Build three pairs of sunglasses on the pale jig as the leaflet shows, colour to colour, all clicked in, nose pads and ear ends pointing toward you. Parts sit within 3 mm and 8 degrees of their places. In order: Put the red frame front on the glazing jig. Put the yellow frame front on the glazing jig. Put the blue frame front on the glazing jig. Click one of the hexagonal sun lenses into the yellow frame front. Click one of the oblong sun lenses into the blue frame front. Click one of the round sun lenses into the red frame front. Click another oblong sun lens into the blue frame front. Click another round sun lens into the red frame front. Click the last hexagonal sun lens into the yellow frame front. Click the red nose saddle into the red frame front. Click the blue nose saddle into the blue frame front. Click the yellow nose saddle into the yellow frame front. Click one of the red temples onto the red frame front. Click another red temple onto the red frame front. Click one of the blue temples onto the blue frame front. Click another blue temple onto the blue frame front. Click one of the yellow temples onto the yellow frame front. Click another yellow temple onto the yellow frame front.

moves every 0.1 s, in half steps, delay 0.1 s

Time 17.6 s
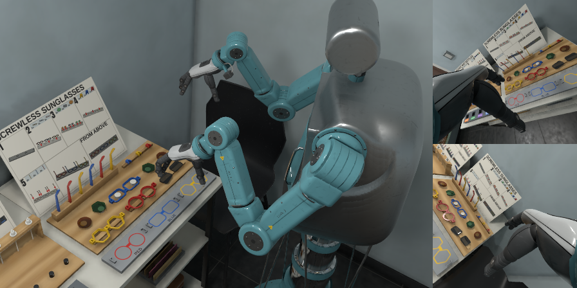C541 R504746585500600500404500527096t515488623i521606624m504606625e574752587 L495753496500600500596500473096t515512623i521394624m504394625e549760455

hold
B500500497
B501501489
B502502478
B504504467
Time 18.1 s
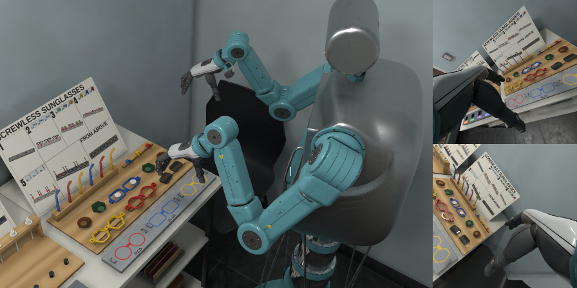C541 R506746587500600500404500530096t515488623i521606624m504606625e575752588 L495753499500600500596500470096t515512623i521394624m504394625e548760456

B505505456
B505505447
B506506440
B507507434
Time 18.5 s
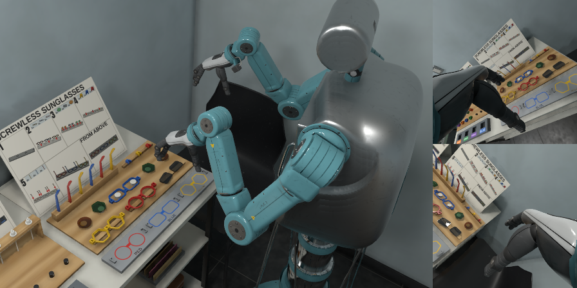C541 R516746599500600500410500543096t515488623i521606624m504606625e584752590 L493753513500600500590500457096t515512623i521394624m504394625e540760463

B508507428
B508507424
B508507423
B508508423
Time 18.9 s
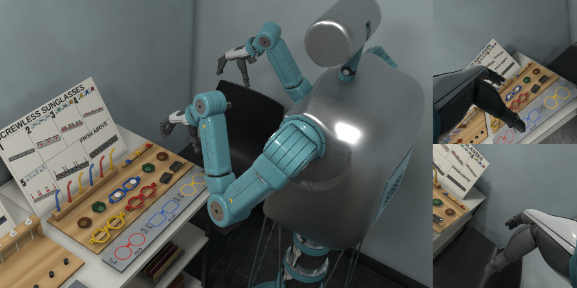C541 R536746616500600500421500562096t515488623i521606624m504606625e599752591 L493753537500600500579500438096t515512623i521394624m504394625e529760477

B508508424
B508507426
B507506431
B507506438
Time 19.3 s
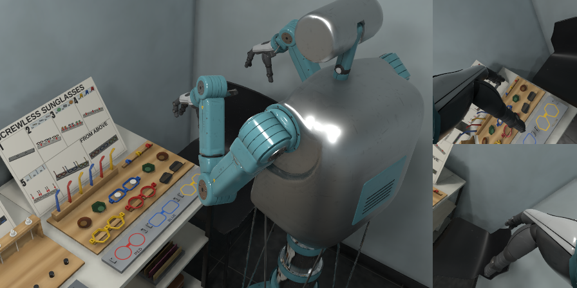C541 R559746627500600500438500578096t515488623i521606624m504606625e615752588 L500753560500600500562500422096t515512623i521394624m504394625e520760494

B506506445
B505505453
B504504463
B502502474
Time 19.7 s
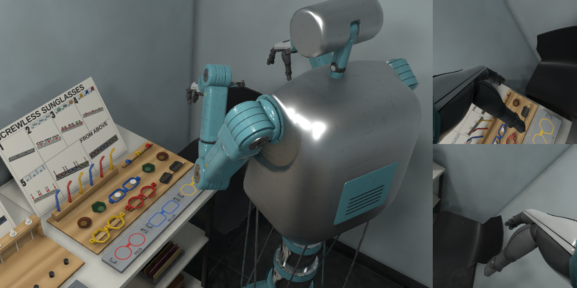C541 R575746631500600500450500587096t515488623i521606624m504606625e626752584 L506753574500600500550500413096t515512623i521394624m504394625e517760507

B501501484
hold
hold
hold
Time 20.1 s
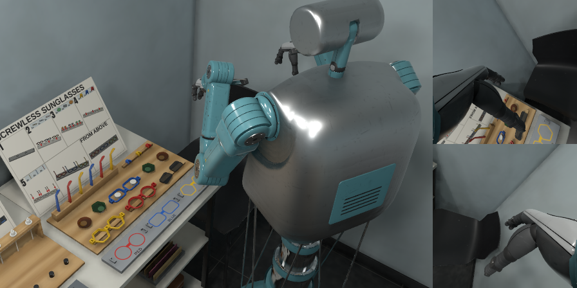C541 R581746632500600500455500589096t515488623i521606624m504606625e630752583 L510753579500600500545500411096t515512623i521394624m504394625e516760512

hold
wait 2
Li499500500m500510500
Li497500500m500534493
Li495500500m501555471
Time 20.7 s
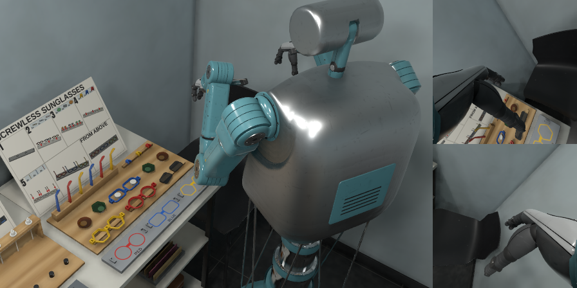C541 R581746632500600500455500589096t515488623i521606624m504606625e630752583 L510753579500600500545500411096t515512623i521394624m504401625e516760512

Li495500500m502548457
Lm502526462
hold
Lm500502493
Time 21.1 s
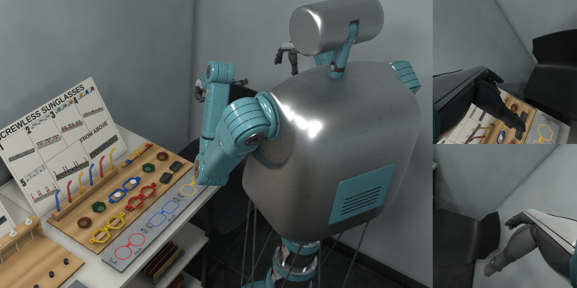C541 R581746632500600500455500589096t515488623i521606624m504606625e630752583 L510753579500600500545500411072t515512623i515395624m506456581e516760512

Lm500500495
hold
hold
hold
hold
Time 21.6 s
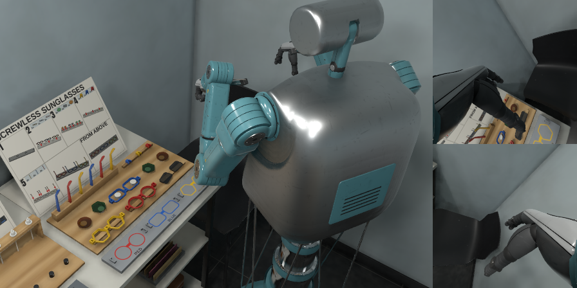C541 R581746632500600500455500589096t515488623i521606624m504606625e630752583 L510753579500600500545500411072t515512623i515395624m506456575e516760512

hold
L485516489500508500500t500495502i500510502e470504470
L468536474500520498500t500490502i500516501e438504434
L453554459500530498500t500489501i500516497e428506400
L445564451502534496500t500489499i500512490e445504385
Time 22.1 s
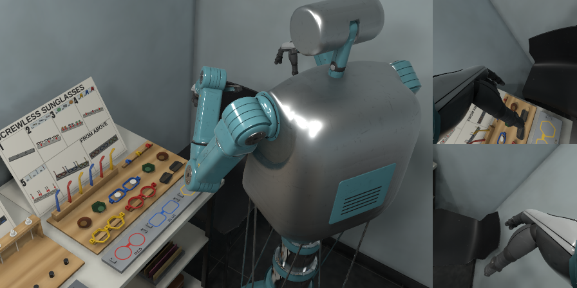C541 R581746632500600500455500589096t515488623i521606624m504606625e630752583 L505758575500600500537500407058t515505625i515408625m506456575e510761505

L441570448502538496500t500491496i501511483e463500384
L439570448500538496500t500490490i501510487e471492392
L439570448500538496500t500488484i501510493e474484403
L439570448502538498500t500490486i500503498
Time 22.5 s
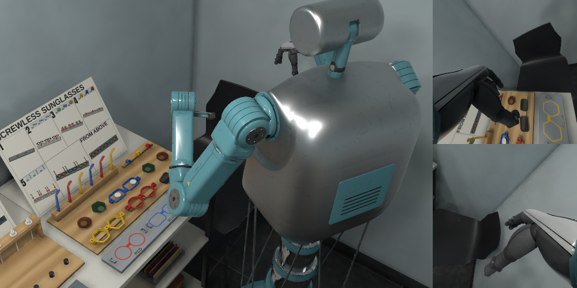C541 R581746632500600500455500589096t515488623i521606624m504606625e630752583 L493772564503600500510499400036t516491618i516423609m506456575e500760481

L441572448502538498500t501489491i501504499
L441570450500538498500t499500500i500502499
L439570450500538496500t500498500i501507499m500500498
L439570448500538496500t501496499i500502500m500500499e477480479
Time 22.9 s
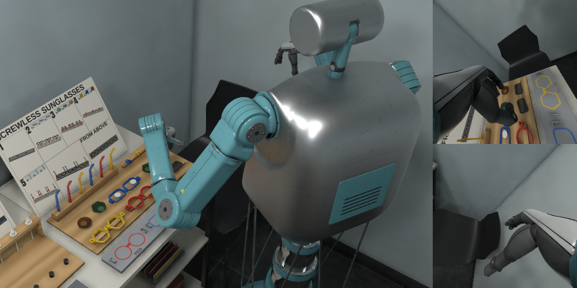C541 R581746632500600500455500589096t515488623i521606624m504606625e630752583 L480787553504600499482500402025t516482608i517429607m506456575e495755466

L441570448500538498500t501499498
L443570449500538498500t501496499m500500501
L443568451500538498500t500499499i500502500
L449562457500534498500t500494498i501506498m500500498
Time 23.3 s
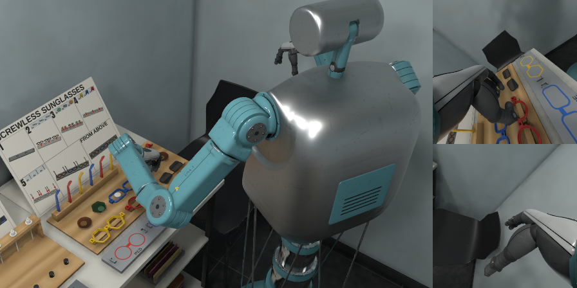C541 R581746632500600500455500589096t515488623i521606624m504606625e630752583 L469801543506600498459501409021t517479607i517430607m506456574e489751463

L464550470500524500500t500500499i500501500m500500501
L481536481500514500500t500499501i499497501m500500501
L492520493i499496501
hold
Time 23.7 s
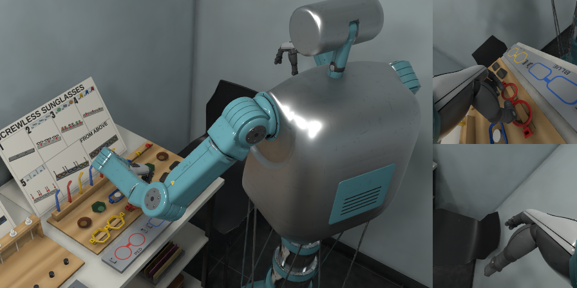C541 R581746632500600500455500589096t515488623i521606624m504606625e630752583 L461812536508600497442502418017t517476606i517431607m506456574e486749468

hold
hold
L502518498500500502500
L502536498
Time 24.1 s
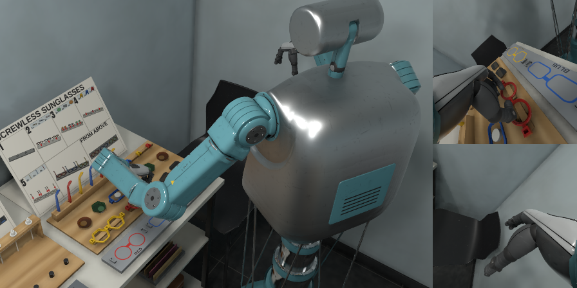C541 R581746632500600500455500589096t515488623i521606624m504606625e630752583 L461813536507600497442502418018t517476607i517430607m506456574e486749469

L502538500
L502526500
L502514500
hold
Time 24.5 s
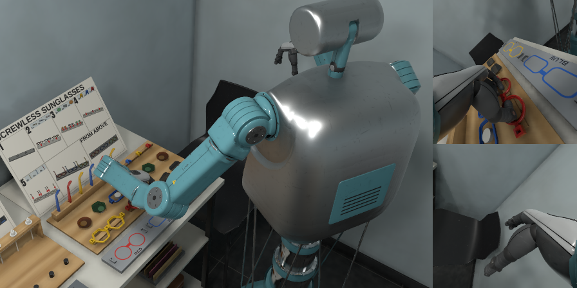C541 R581746632500600500455500589096t515488623i521606624m504606625e630752583 L461819536507600497442501418018t517476607i517430607m506456574e487751471

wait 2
L500502500t501495499i501505500
L500504500
Lt501495500
Li500505500
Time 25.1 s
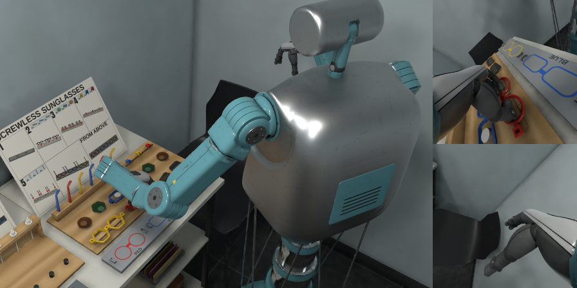C541 R581746632500600500455500589096t515488623i521606624m504606625e630752583 L461820536506600497442501418013t517473606i518433607m506456574e487751471

hold
Li500505500
Lt500498500i500502500
L500500500t500500499
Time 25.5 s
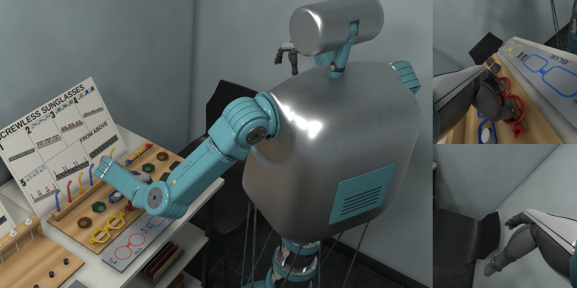C541 R581746632500600500455500589096t515488623i521606624m504606625e630752583 L461820536506600497442501418009t518471606i518438608m506456574e487751471

L500490500t500495497i501505497m500500497
L500480500t501491496i502509495
L500470500i502510495m500500497
L498468500t500489496i502512495m500500497
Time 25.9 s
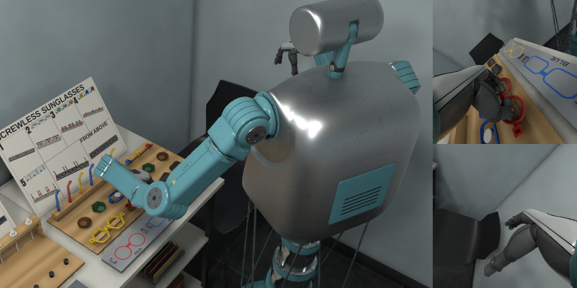C541 R581746632500600500455500589096t515488623i521606624m504606625e630752583 L461818536506600497442501418008t518470606i518438608m506456572e487751470

L498478500t500489495m500500497
Li502512494m500500497
Lm500500497
hold
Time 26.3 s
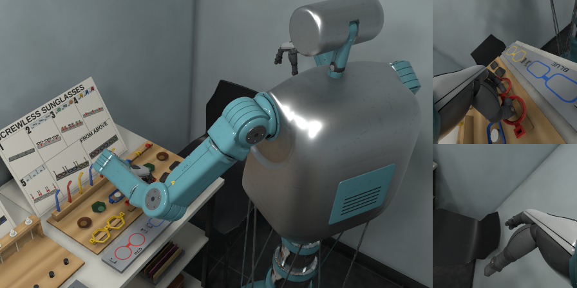C541 R581746632500600500455500589096t515488623i521606624m504606625e630752583 L461813536506600497442501418008t518470607i518438608m506456569e486750468

L500500496m500500497
L499500478500500498500
L495502454498500496500m500500497
L494502428496500494500
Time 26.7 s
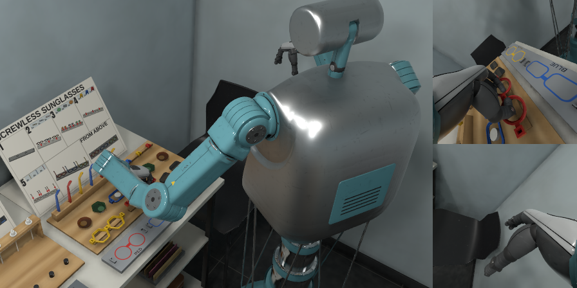C541 R581746632500600500455500589096t515488623i521606624m504606625e630752583 L461813534507600497442501418008t518470607i518438608m506456565e486749467

L492502408494500494500
L494502398492500495500m500499499
L493502394492500493500
L493502394494500492500
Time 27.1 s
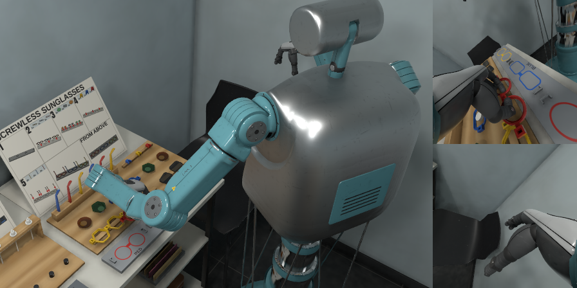C541 R581746632500600500455500589096t515488623i521606624m504606625e630752583 L460814516511599493442500418008t518470607i518438608m506456563e487746456

L492502396494500492500
L492504404494500492500
L493506418494500494500
L497514446
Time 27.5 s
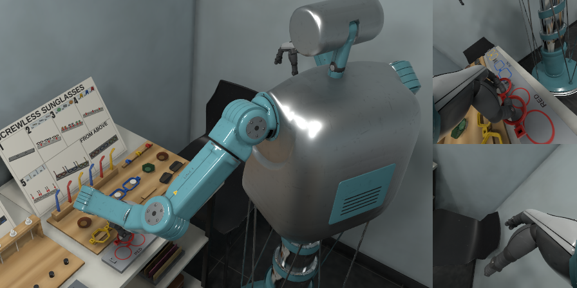C541 R581746632500600500455500589096t515488623i521606624m504606625e630752583 L458814494516598489442500418009t518470607i518438608m506455563e488741447

L500518472496500498500
L501514490
hold
hold
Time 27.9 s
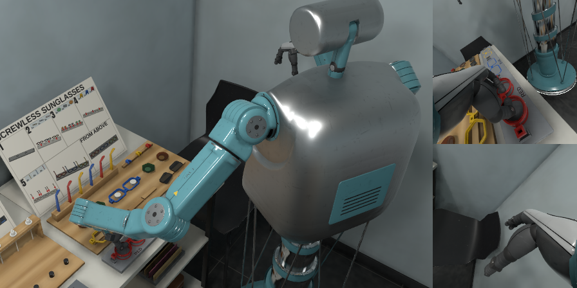C541 R581746632500600500455500589096t515488623i521606624m504606625e630752583 L458817486518597486443499418009t518470607i518438608m506455563e488741446

hold
L498502500500502500500
L498506500
L498510500
L500514500
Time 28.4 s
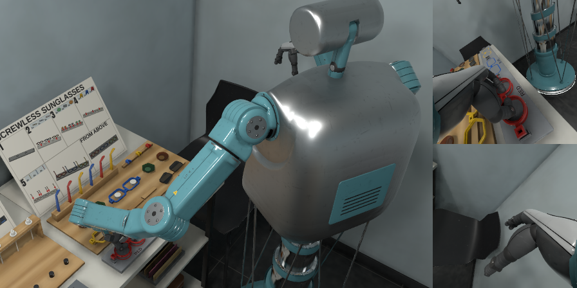C541 R581746632500600500455500589096t515488623i521606624m504606625e630752583 L458818486518597486442499419009t518470607i518438608m506455563e488741447

L502514500
L502512500
hold
hold
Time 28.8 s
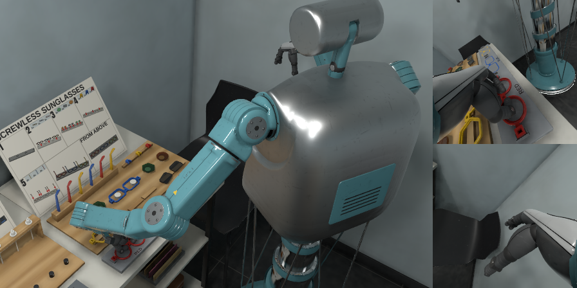C541 R581746632500600500455500589096t515488623i521606624m504606625e630752583 L458820486518597486442499419009t518470607i518438608m506455563e488742448

L498502500t500492496i502509496
Lt500497499i501503499
Lt500501500i500499500
hold
Lt499503500i499497500
Lt499504501i499497500
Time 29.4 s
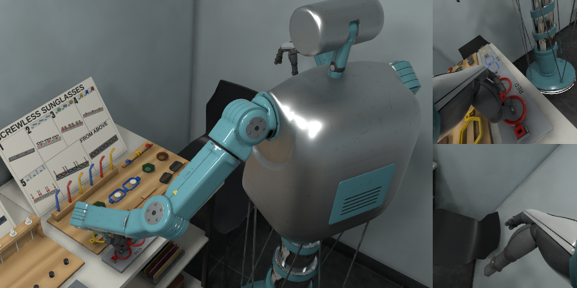C541 R581746632500600500455500589096t515488623i521606624m504606625e630752583 L458821486518597486442499419009t518471607i518438608m506455563e488742448

Lt499506501i499493500m500500502
L500500500t499507501i499493500m500501506
Lt499507500i500496499
Lt499505499m500500506
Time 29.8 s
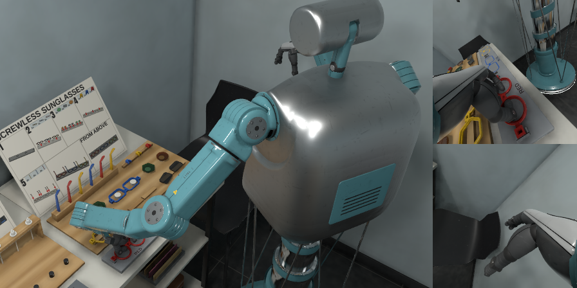C541 R581746632500600500455500589096t515488623i521606624m504606625e630752583 L458821486518597486442499419018t517476607i517431608m506456565e488742448

L500498500t499502499m500500506
L500490502t500500499
L496480504t500497500m500500503
L483472513504500504500t501496500
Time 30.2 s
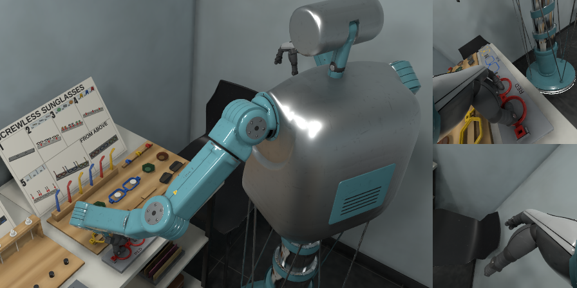C541 R581746632500600500455500589096t515488623i521606624m504606625e630752583 L458820486518597486442499419022t516480606i517430607m506456573e488742448

L467468524506500508500
L450472537509500509500t500498500
L437476548511500511500
L439484548511500511500
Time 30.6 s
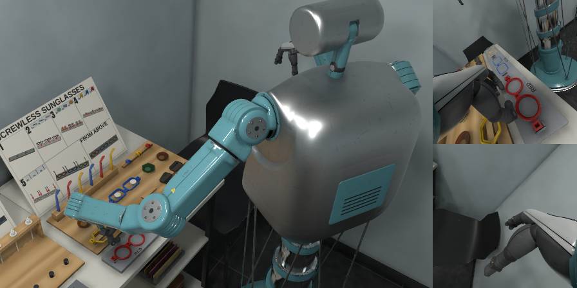C541 R581746632500600500455500589096t515488623i521606624m504606625e630752583 L451814491513599490442500419018t517477606i517430607m506456574e485740449

L448490539509500509500
L466498526506500506500
L481506515502500504500
hold
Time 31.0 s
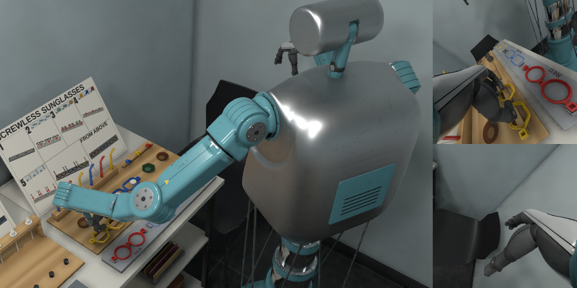C541 R581746632500600500455500589096t515488623i521606624m504606625e630752583 L440811500507600496442501419018t517476606i517430607m506456574e479740458

L498502502
hold
L500500500
L500504500
L500520498502500500500
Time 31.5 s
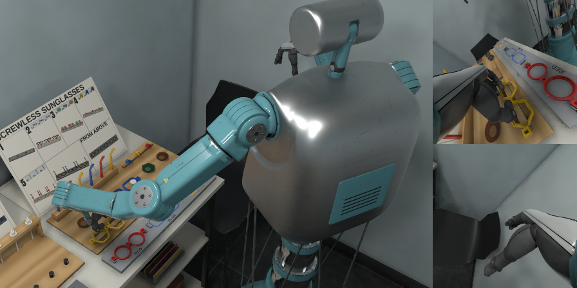C541 R581746632500600500455500589096t515488623i521606624m504606625e630752583 L439812501506600496442501419018t517476606i517430607m506456574e479740460

L500534498504500500500
L502534498
L502526500
L500514500
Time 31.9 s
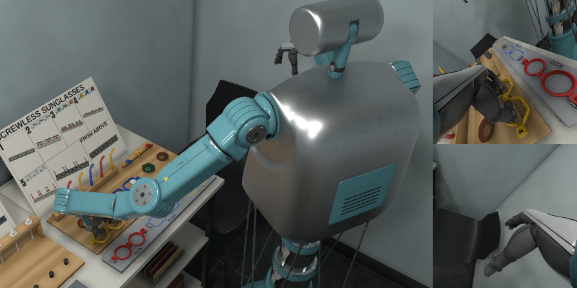C541 R581746632500600500455500589096t515488623i521606624m504606625e630752583 L439818500507600498442502419018t517476606i517430607m506456574e479741464

hold
L500500500
hold
Lt500498500i500503500
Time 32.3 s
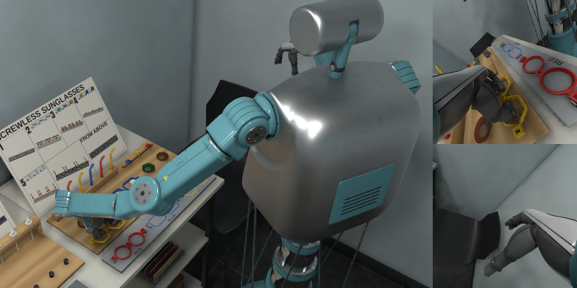C541 R581746632500600500455500589096t515488623i521606624m504606625e630752583 L439820500506600498442502419018t517476606i517430607m506456574e479742465

L500502500t500496500i500505500
hold
L500502500t501497500i501505500
Li501505500
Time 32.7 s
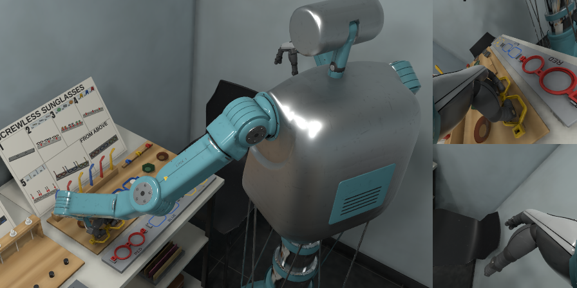C541 R581746632500600500455500589096t515488623i521606624m504606625e630752583 L439820500506600498442502419014t517474606i517433608m506456574e479742465

Lt501498500i501505500
L500502500t500500499i500502499
Lt500496498i501505497m500500498
L500498500t500491496i501508495m500500497
L500488500t501490496i502510495m500500497
